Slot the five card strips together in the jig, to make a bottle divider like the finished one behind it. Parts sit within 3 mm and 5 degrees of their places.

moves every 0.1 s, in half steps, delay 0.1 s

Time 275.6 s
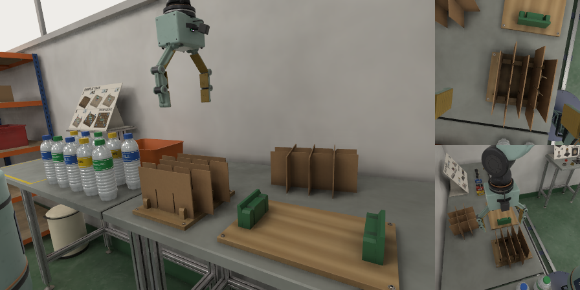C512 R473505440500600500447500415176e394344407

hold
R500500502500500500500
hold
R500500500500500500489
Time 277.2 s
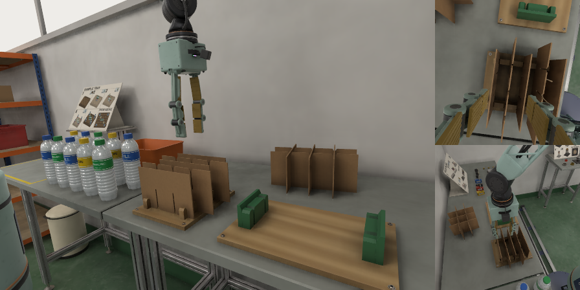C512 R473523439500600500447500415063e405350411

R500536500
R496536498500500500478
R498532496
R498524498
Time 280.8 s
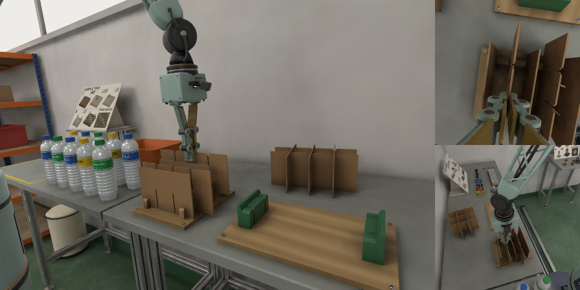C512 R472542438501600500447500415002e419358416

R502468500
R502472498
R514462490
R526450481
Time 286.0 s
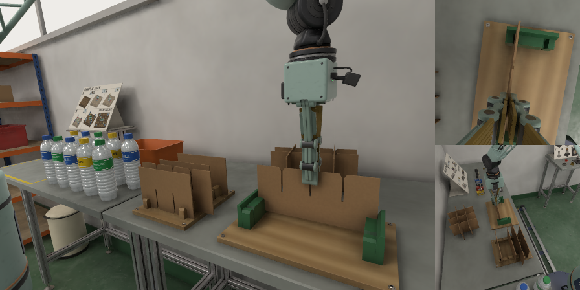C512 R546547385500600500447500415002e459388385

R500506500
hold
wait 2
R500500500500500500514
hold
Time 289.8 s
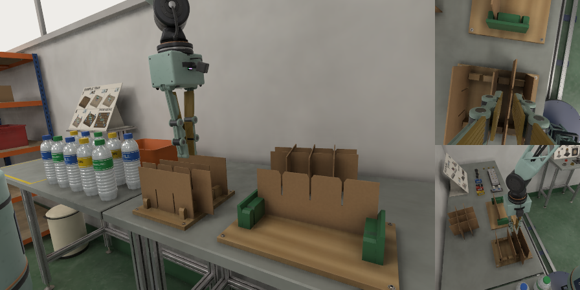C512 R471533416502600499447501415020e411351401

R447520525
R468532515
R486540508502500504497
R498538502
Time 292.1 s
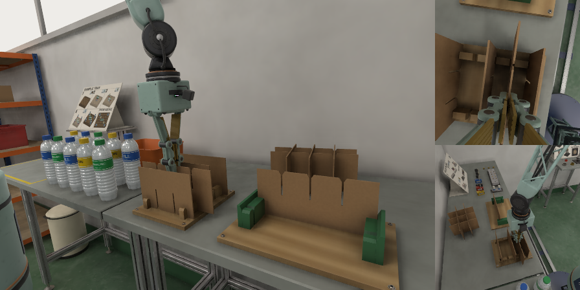C512 R461548421500600500447500415002e420357407

R502462500
R500458500
R498462500
R498468500
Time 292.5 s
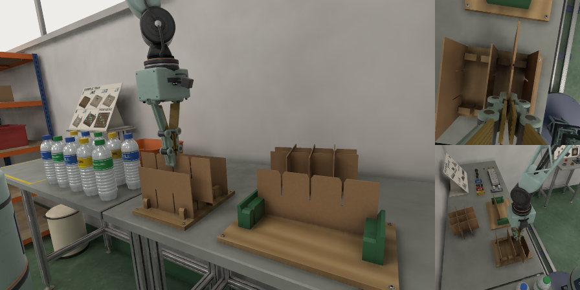C512 R461540421501600500447500415002e413353406

R502474498
R512468492
R524456483
R541460471
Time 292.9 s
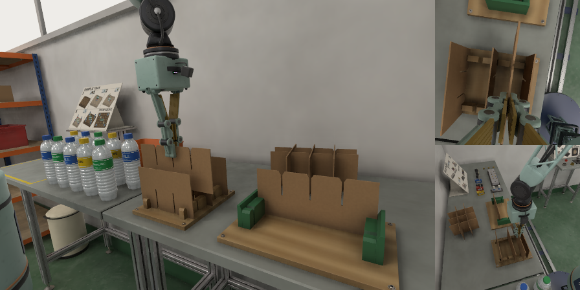C512 R463533420500600500447500415002e407350404

R555474461
R567488454
R573496450
R575502450
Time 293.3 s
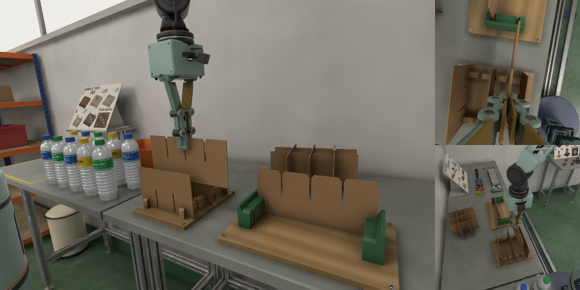C512 R476527410499600501447500415002e411351397

R573502448
R573502450
R575502452
R575504454
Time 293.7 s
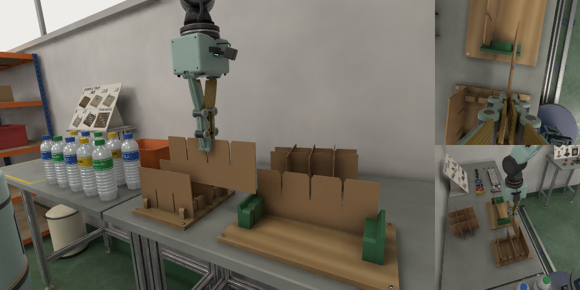C512 R490528402499600501447500415002e417354393

R573504452
R573504452
R575502452
R577502452
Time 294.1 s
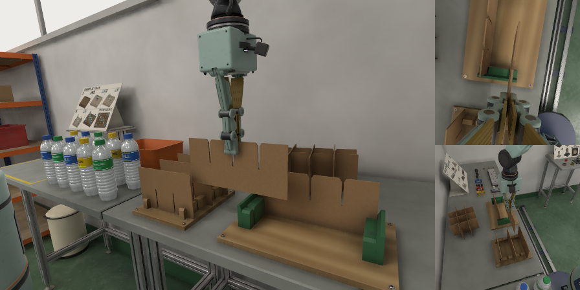C512 R505528392499600501447500415002e427360388

R575500452
R573502450
R573502448
R573504448
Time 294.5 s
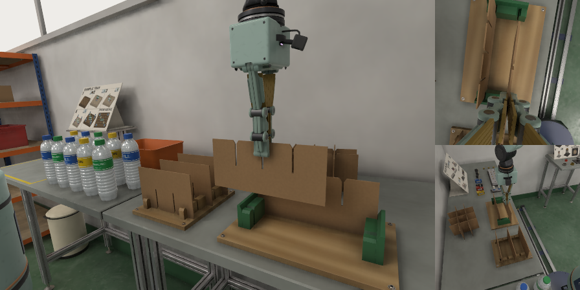C512 R523528380499600501447500415002e438368382

R571504450
R559510459
R543516471
R522520485
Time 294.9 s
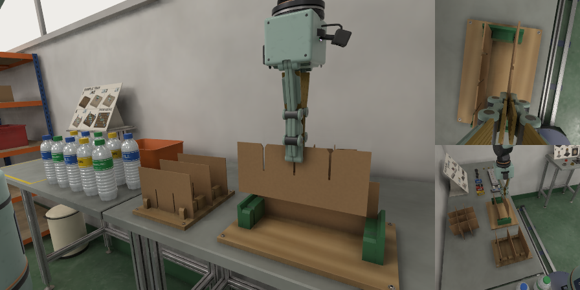C512 R535530372499600501447500415002e447375377

R508520492
R500514500
R500506502
hold
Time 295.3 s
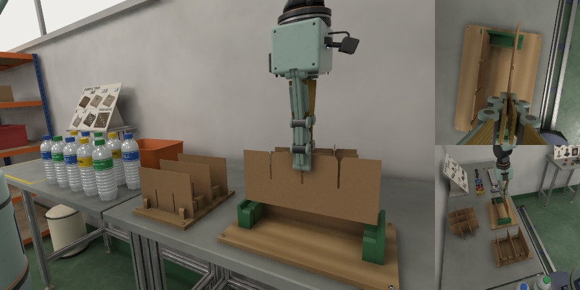C512 R536533371500600500447500415002e448377377

R500500500
hold
R500506500
R502516500
R502520500
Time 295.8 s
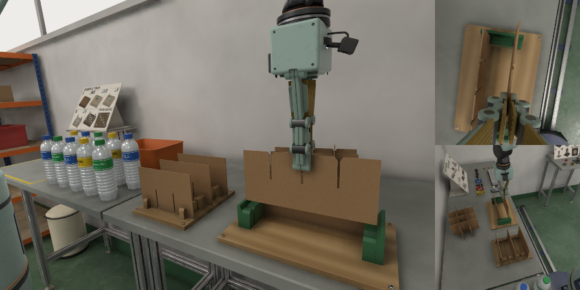C512 R536534371500600500447500415002e449377377

R500518500
R500516500
R500518500
R500518500
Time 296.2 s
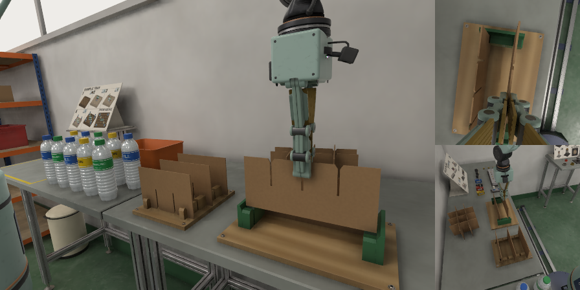C512 R537537371500600500447500415002e450379377

R500520500
R502530498
R504536496
R502538496
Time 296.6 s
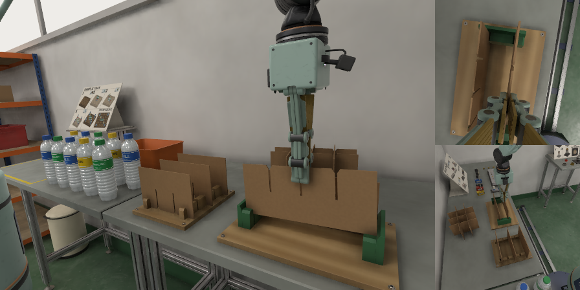C512 R536541372500600500447500415003e451380377

R500530500
R498524500
R500516500498500498500
R500506500
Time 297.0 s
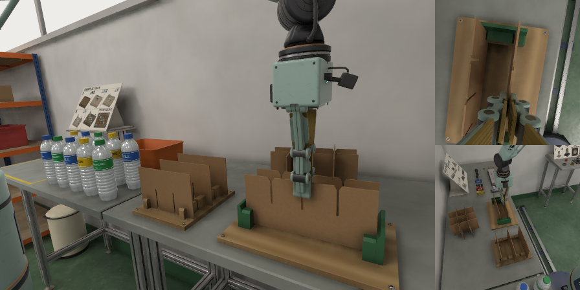C512 R537548371500600500447500415002e455384376

hold
hold
hold
R500500500500500500514
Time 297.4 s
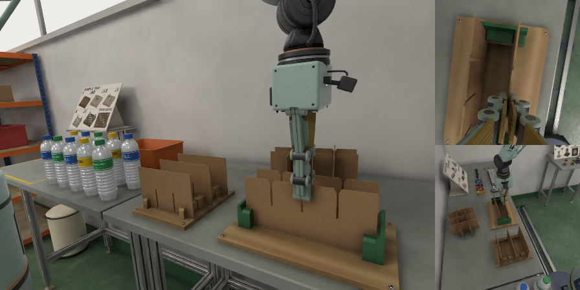C512 R537549371500600500447500415002e455384376

hold
R500500500
hold
R500496500
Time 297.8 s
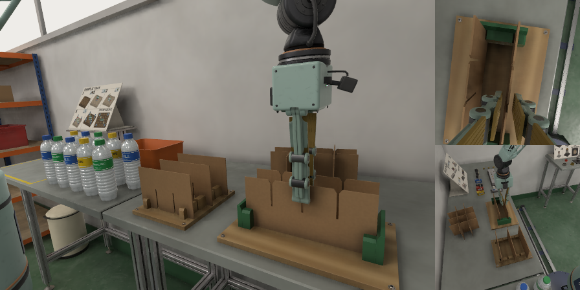C512 R537549371500600500447500415020e455384376

R500480500
R502460500
R500448502
R500452502
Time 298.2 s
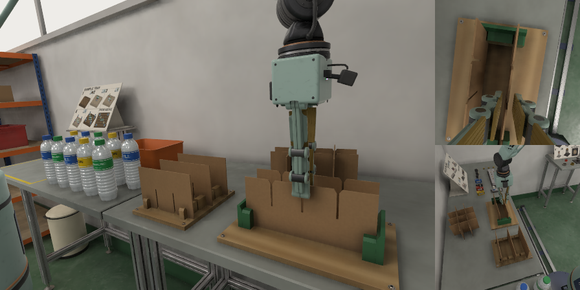C512 R537544371500600500447500415020e453382377

R498470502
R500488500
hold
hold
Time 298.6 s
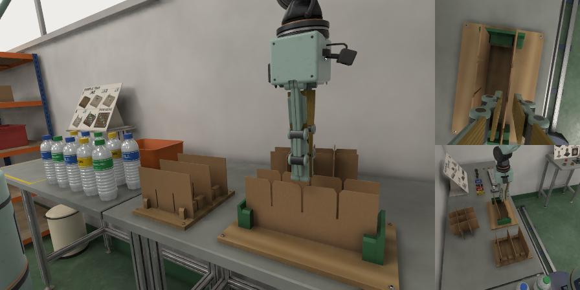C512 R536538372500600500447500415020e450378377

R482482508
R462468517
R437470531
R425488540
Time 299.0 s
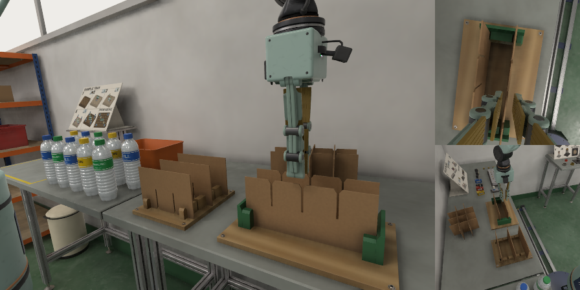C512 R533535373500600500447500415020e447375378

R419502546
R417500546
R419500544
R417500544
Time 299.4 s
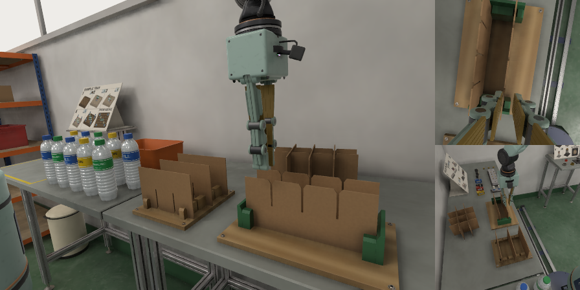C512 R516533382501600499447500415020e436366383

R415500542
R415502542
R415502544
R415500544
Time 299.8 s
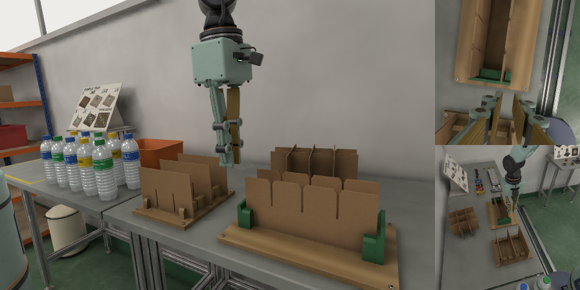C512 R499534390502600499447500415020e426359388

R415498544
R413498540
R415498540
R417496542
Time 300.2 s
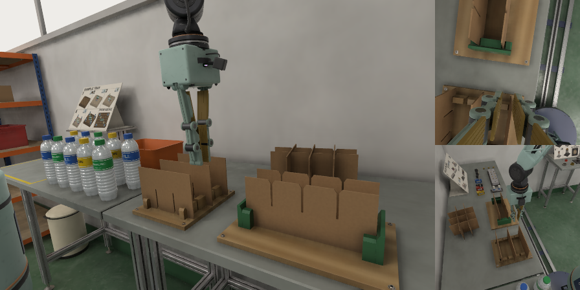C512 R481534399502600499447500415020e416353392

R419498544
R419502542
R431512534
R447520527
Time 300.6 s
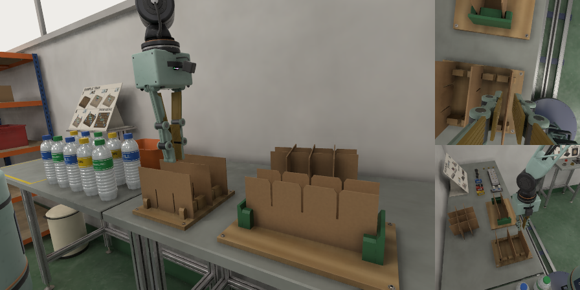C512 R463533408502600499447500415020e407349397

R470532517
R486538510502500504497
R498538504502500502497
R500534500502500502496
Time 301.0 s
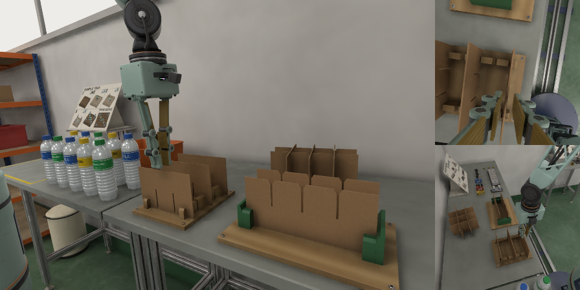C512 R456539412501600499447500415020e409350401

R498532500
R500534500
R498526500
R498518500
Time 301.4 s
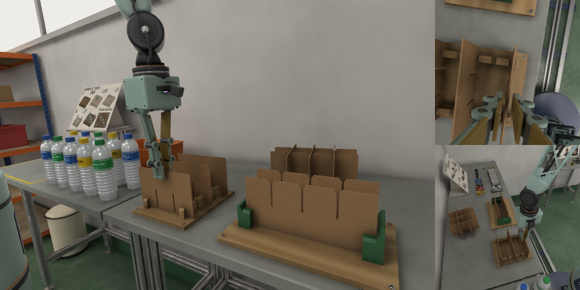C512 R456547412500600500447500415016e416354402

R500510500
R500504500
hold
hold
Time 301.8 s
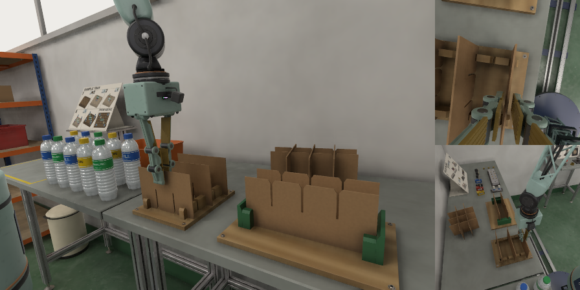C512 R455549412500600500447500415016e419356402

R500500500500500500484
hold
hold
hold
hold
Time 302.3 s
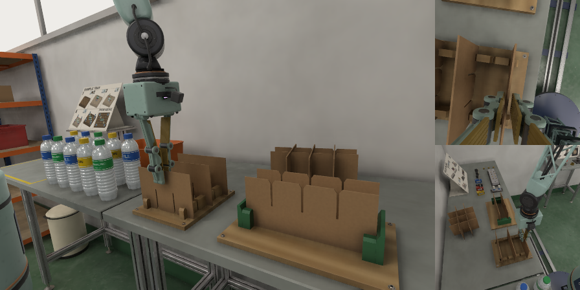C512 R455549412500600500447500415007e419356402

hold
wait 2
R502488500
R502474500
R498458500
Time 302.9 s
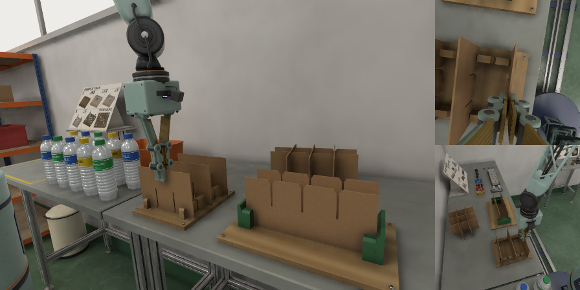C512 R456548412500600500447500415002e418355402

R498452500
R498446500
R500442500
R510434494
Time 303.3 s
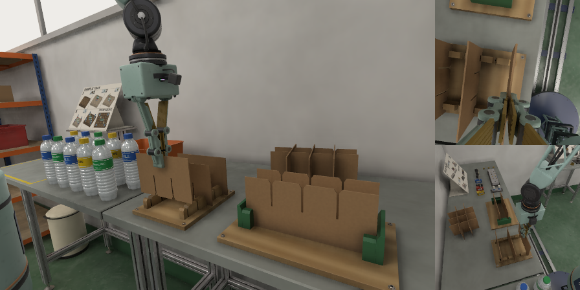C512 R455537412500600500447500415002e408350400

R520426486
R530424479
R537426477
R545434473
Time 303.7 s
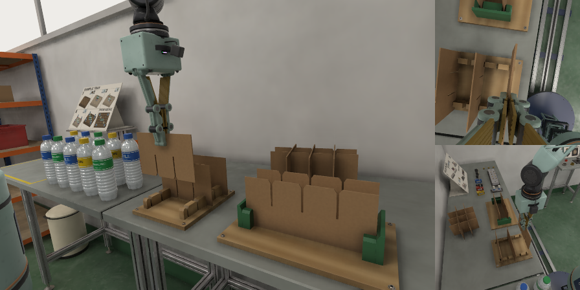C512 R460522409500600501447501415002e396344396

R551448471498498500500
R559470471498486500500
R565490471498472500500
R569502472498464500500
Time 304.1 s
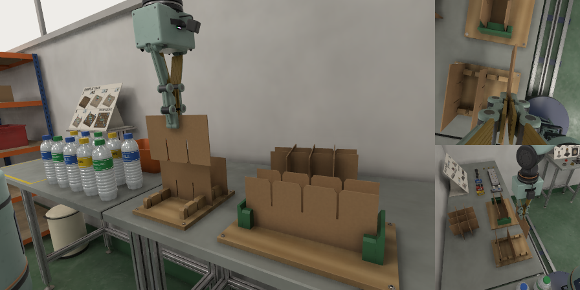C512 R470512403499600501453500412002e393343392

R571504470498464498500
R569500472498464496500
R567500472498464496500
R567502471498464496500
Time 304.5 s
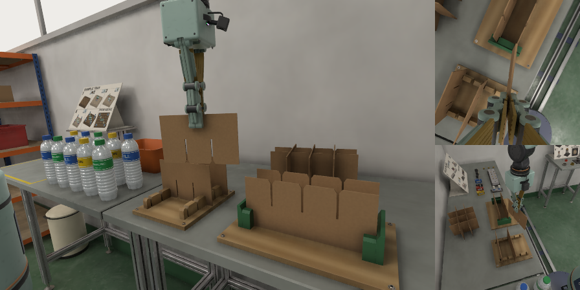C512 R485512396499600500478500403002e404347390

R571504472500464498500
R571502472500466498500
R571502472498466498500
R567500472498464496500
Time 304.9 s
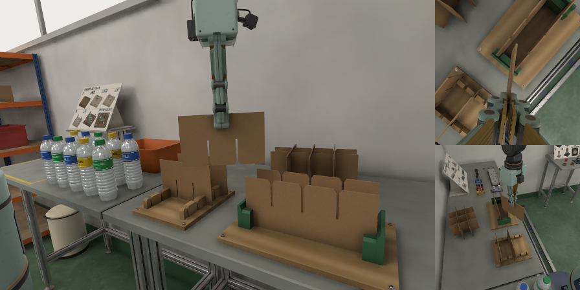C512 R500512389498600501503501400002e414352388

R567500471498464496500
R565502471500466496500
R569502474500466496500
R569502474500464498500
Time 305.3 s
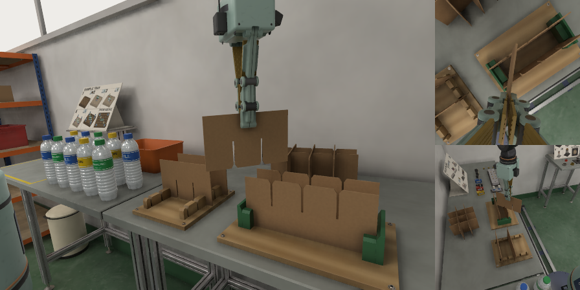C512 R516512382499600500532501405002e425359385

R569500474498464498500
R569502472498464496500
R567500472500466496500
R567500471500466496500
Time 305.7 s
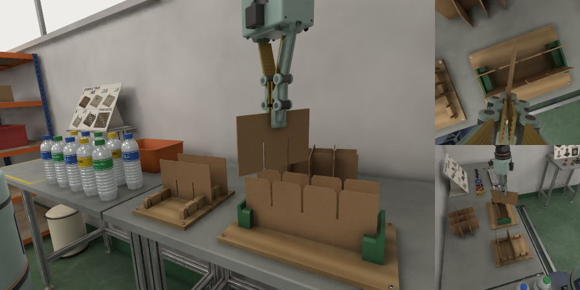C512 R529512377499600500553501415002e433364383

R569500472500464498500
R567502471498464498500
R567502472498464496500
R565500471500466496500
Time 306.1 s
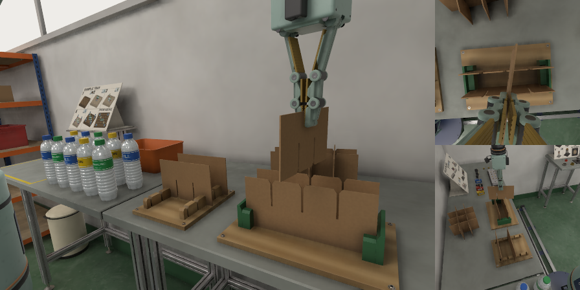C512 R544512370498600500573501432002e442372380

R563500471500468496500
R550508479500480498500
R532516487
R516522494
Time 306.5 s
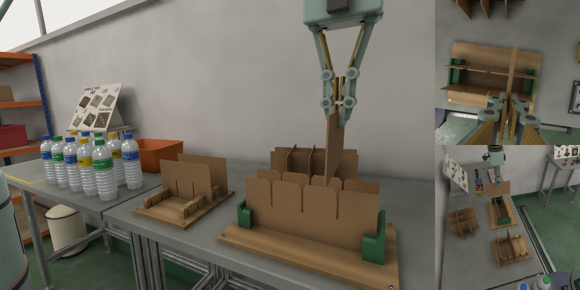C512 R556513365498600501585502447002e451380377

R506520498498500496500
R500512500
hold
hold
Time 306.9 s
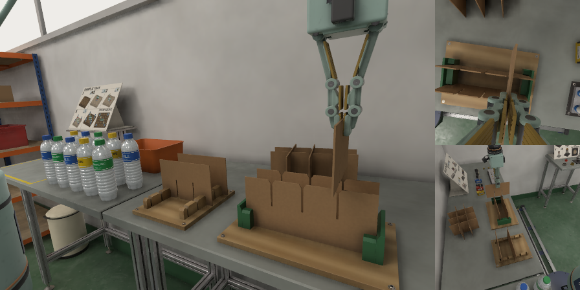C512 R558517365500600500585500447002e453382376

hold
R502506498
R502512498
R502516500
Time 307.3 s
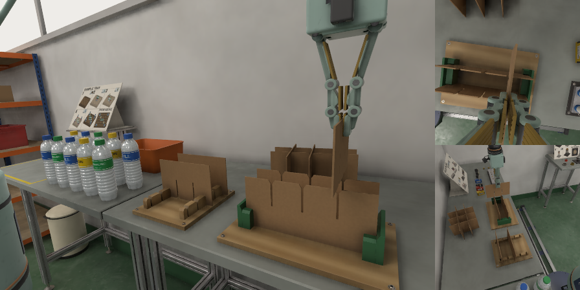C512 R558518365500600500585500447002e453382376

R500516500
R500514500
R500514500
R500514502
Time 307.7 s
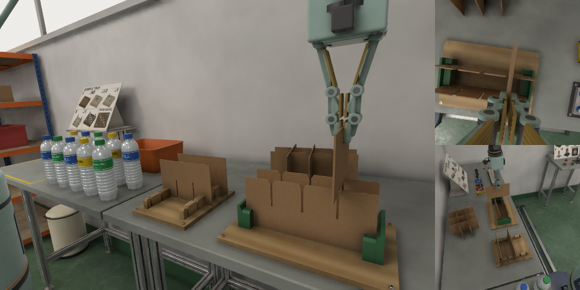C512 R558520365500600500585500447002e454383376

R500514500
R500514500
R500514498
R500518500
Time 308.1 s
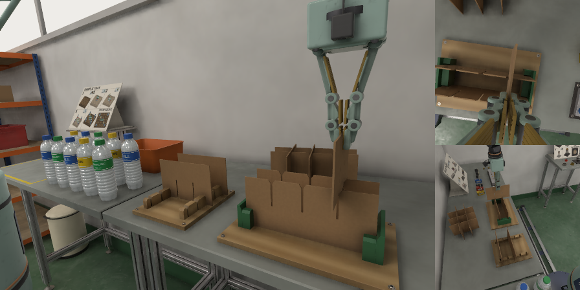C512 R558524365500600500585500447002e455384376

R500522500
R498526502
R498526502
R500516500
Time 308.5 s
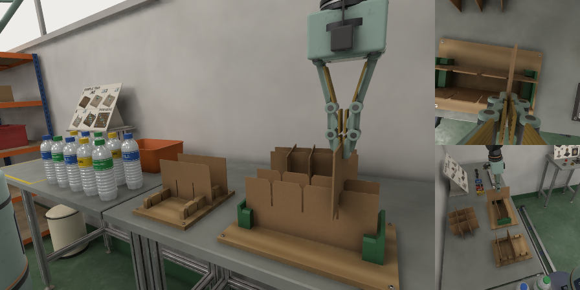C512 R558528365500600500585500447002e457386376

hold
hold
R500500500
R500502500
R500510502
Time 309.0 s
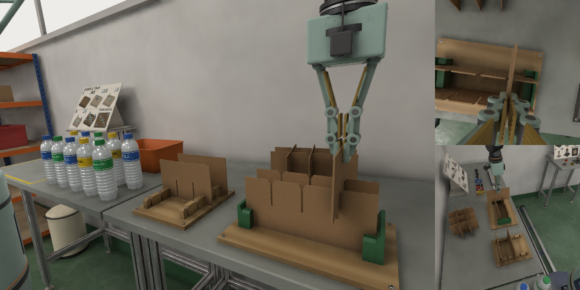C512 R558529365500600500585500447002e457386376

R500520502
R500526500
R500524498
R500522500
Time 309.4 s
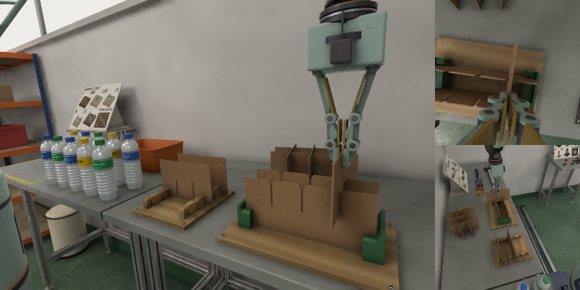C512 R558533365500600500585500447002e459388376

R498522500
R498526502
R500530502
R502532500
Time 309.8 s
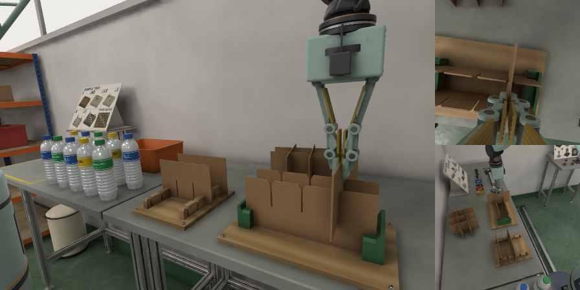C512 R557538365500600500585500447002e460390376

R500532498
R498528498
R500526500
R500522500
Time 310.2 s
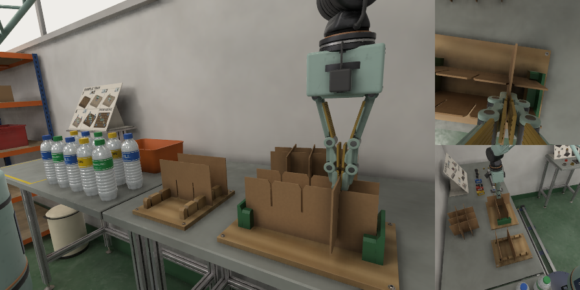C512 R558545365500600500585500447002e463393376

R500518500
R500514500
R500512500
R500508500
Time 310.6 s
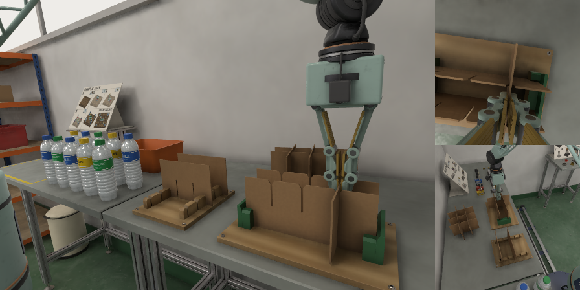C512 R558549365500600500585500447002e465395376

hold
hold
R500506500
hold
R500508500
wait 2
R500504500
R500500500500500500514
hold
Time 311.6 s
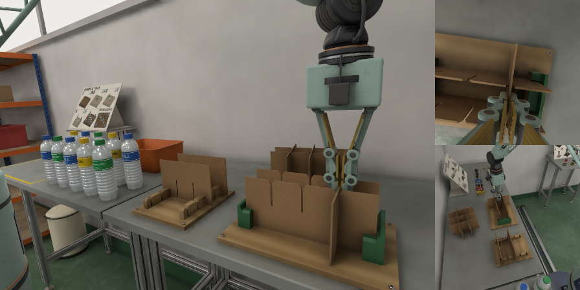C512 R558549365500600500585500447002e465395376

hold
hold
R500496500
R498478500
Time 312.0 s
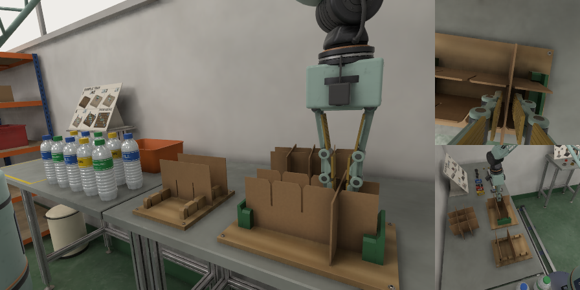C512 R558549365500600500585500447020e465395376

R498458500
R500444500
R502448500
R504466500
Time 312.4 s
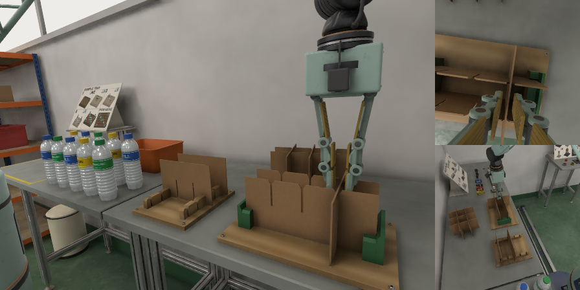C512 R557542365500600500585500447020e462391376

hold
hold
hold
R484482510
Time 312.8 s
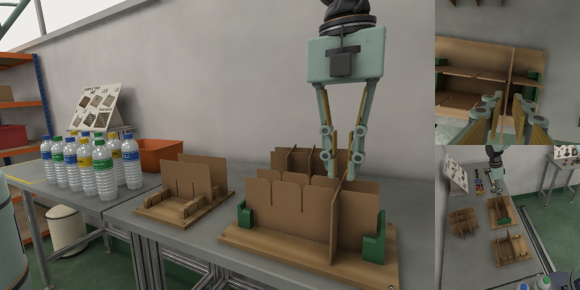C512 R558538365500600500585500447020e460390376

R465468523500502500500
R447470537500516500500
R439490545500530500500
R435502549500538502500
